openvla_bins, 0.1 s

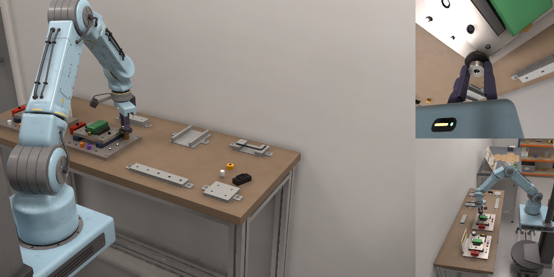R -286 -52 1665, 0 90 43, -48 -38 79, 27. Base. Camera 743, 0 -90 -43

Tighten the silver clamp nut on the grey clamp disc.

130 128 128 128 165 146 1 128 128 128
